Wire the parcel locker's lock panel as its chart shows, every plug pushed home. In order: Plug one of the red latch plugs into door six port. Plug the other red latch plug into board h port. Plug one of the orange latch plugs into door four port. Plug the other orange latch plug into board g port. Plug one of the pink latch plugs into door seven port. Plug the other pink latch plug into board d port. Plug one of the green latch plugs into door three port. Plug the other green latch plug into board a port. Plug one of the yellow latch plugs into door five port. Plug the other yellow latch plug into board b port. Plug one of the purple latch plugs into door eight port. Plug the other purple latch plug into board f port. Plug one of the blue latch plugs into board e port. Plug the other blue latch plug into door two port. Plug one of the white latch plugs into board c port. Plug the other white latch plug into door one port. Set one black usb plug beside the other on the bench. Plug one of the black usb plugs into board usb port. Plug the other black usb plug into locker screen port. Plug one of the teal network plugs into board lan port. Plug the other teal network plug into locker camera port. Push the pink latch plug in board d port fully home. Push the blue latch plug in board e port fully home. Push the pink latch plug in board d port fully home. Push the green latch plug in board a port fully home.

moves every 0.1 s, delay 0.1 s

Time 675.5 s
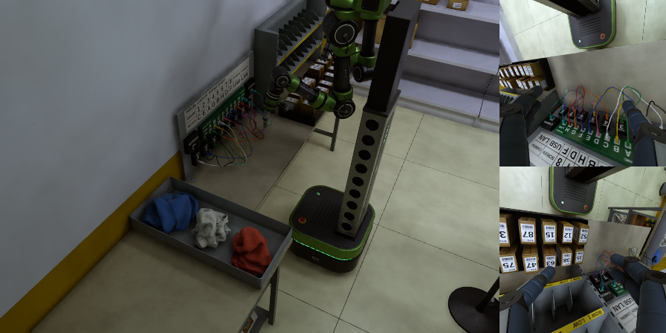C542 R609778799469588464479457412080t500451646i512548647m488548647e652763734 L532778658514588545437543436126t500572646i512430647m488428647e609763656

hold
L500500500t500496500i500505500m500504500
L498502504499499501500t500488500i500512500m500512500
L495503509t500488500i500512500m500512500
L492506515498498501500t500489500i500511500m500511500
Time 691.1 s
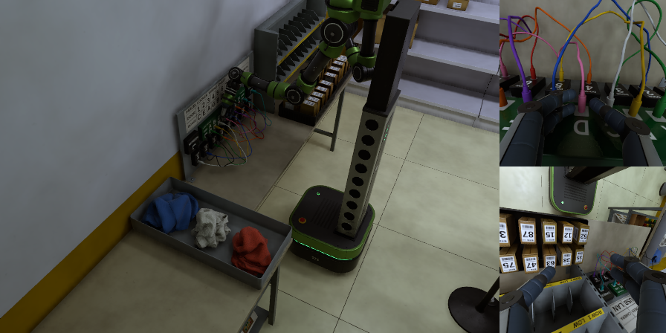C542 R609779799469588464479457412080t500451646i512548647m488548647e652763734 L473816707489599506452500412019t500519645i512482646m488483647e561758673

L524472486501501499500
L533470479503502498500
L540469471506503497500t500509500i500491500m500491500
L544470464509505496500t500517500i500483500m500483500
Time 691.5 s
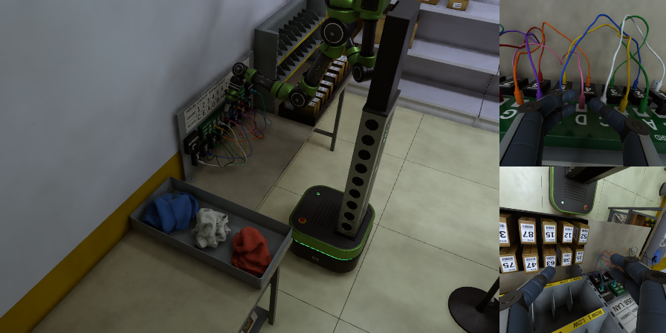C542 R609779799469588464479457412080t500451646i512548647m488548647e652763734 L480807703490599508451502413019t500519645i512482646m488482647e570761667

L545471460511506495500t500524500i500476500m500475500
L546472459511507495500t500523500i500476500m500476500
L546472459511506495500
L547473459510506495500
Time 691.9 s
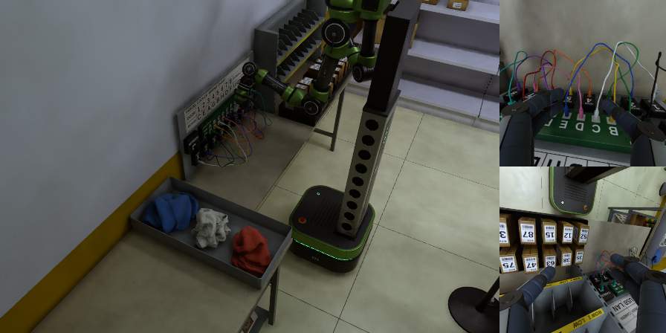C542 R609778799469588464479457412080t500451646i512548647m488548647e652763734 L495798690496598520445515417069t500544646i512458647m488458647e584765657

L547473459510506495500
L547474459510506495500
L547474459510506495500t500501500
L547475458510506495500
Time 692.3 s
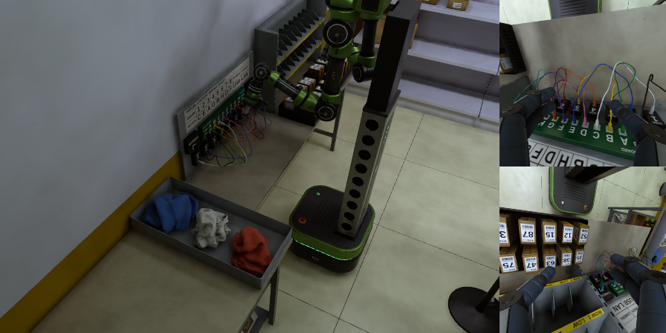C542 R609778799469588464479457412080t500451646i512548647m488548647e652763734 L510789677503595532441527424079t500548646i512452646m488453647e598765652

L545476459509506495500
L542478461509506496500
L537481467508505496500
L530485473506504497500
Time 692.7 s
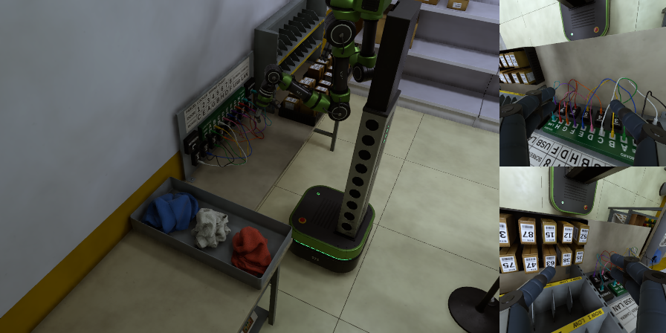C542 R609778799469588464479457412080t500451646i512548647m488548647e652763734 L525781664509590542438538431080t500549646i512452646m488452647e608764654

L521489481504503498500
hold
hold
hold
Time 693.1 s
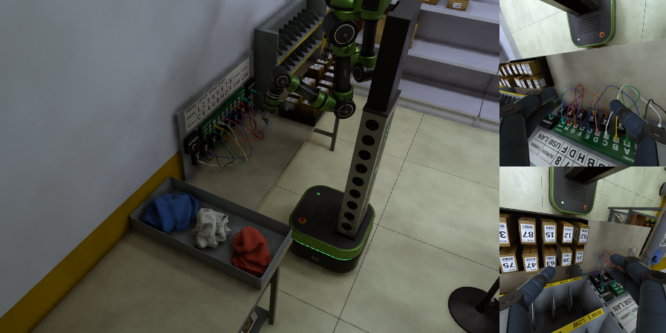C542 R609778799469588464479457412080t500451646i512548647m488548647e652763734 L531778658513588545437543435080t500549646i512452646m488452647e610763656

L501500499
hold
L500500500t500496500i500505500m500504500
L496502501499500500500t500489500i500512500m500512500
L490504502498499501500t500488500i500512500
L483507504497498501500t500488500i500512500m500512500
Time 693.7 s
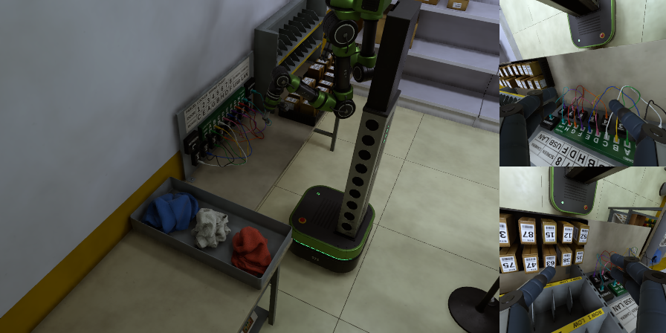C542 R609778799469588464479457412080t500451646i512548647m488548647e652763734 L531778658513588545437542435067t500543646i512459646m488459647e609764656

L477510505496497502500t500488500i500512500m500512500
L470512507495497502500t500488500i500512500m500512500
L465515508494496503500t500488500i500512500m500512500
L460517510493496503500t500488500i500512500m500512500
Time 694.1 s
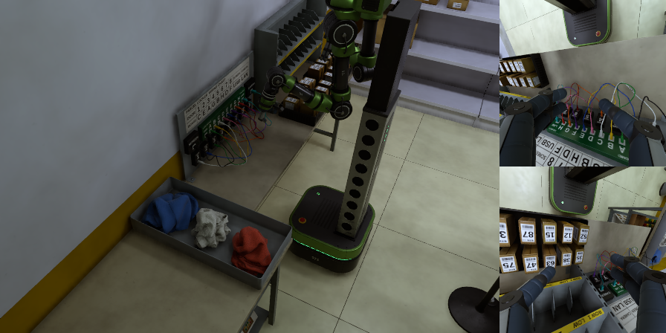C542 R609778799469588464479457412080t500451646i512548647m488548647e652763734 L523782660510591541438538431039t500529646i512472647m488472647e603764654

L456519511492495504500t500495498i500504499m500504499
L453520513491495504500t500497500i500502500m500503500
L452521513491495505500t500496499i500502499m500503499
L452521514491495505500t500489497i500508498m500508498
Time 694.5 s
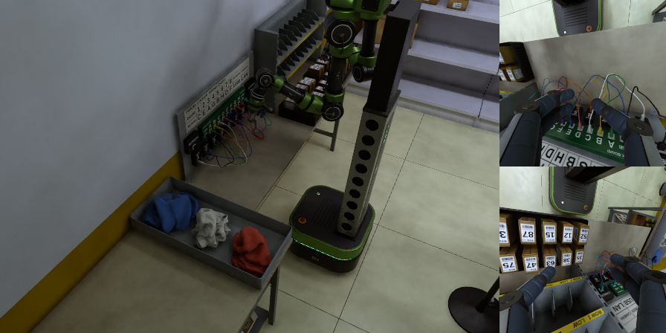C542 R609778799469588464479457412080t500451646i512548647m488548647e652763734 L508788664505594533441529425025t500521645i512479646m488479646e593765653

L452521514491495505500t500499500i500501500m500501500
L452521514491495504500t500494498i500505499m500505499
L452521514491495504500t500504502i500499501m500498501
L452521514492495505500t500498500i500501500m500502500
